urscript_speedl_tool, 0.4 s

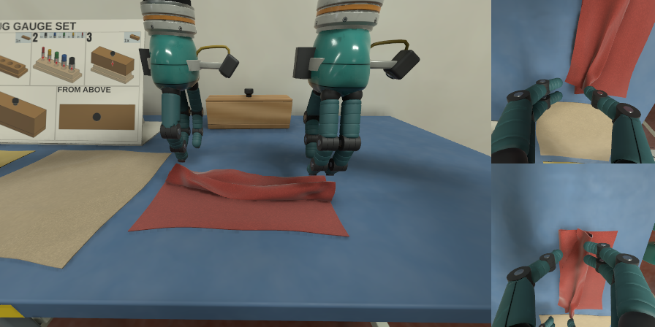R 101 121 244, -1 100 1, -1 1 -100, 31, tips 0 -24 146, 12 24 147, -12 24 147. L -96 122 287, -4 100 2, 0 2 -100, 32, tips 0 25 145, 12 -24 147, -12 -24 146. Base. Head 0 29. Camera 1042, 0 48 88, 100 0 0

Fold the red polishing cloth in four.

speedl(in_tool([-0.002, -0.001, -0.010, 0.00, 0.00, 0.00]), a=5) # right
rq_move(193) # right
set_thumb([0.000, 0.000, 0.000]) # right
set_index([0.000, 0.000, 0.000]) # right
set_middle([0.000, 0.000, 0.000]) # right
speedl(in_tool([0.000, 0.000, -0.012, 0.00, 0.00, 0.00]), a=5) # left
rq_move(190) # left
set_thumb([0.000, 0.000, 0.000]) # left
set_index([0.000, 0.000, 0.000]) # left
set_middle([0.000, 0.000, 0.000]) # left
set_base([0.000, 0.000, 0.000])
set_head([0.00, 0.00])
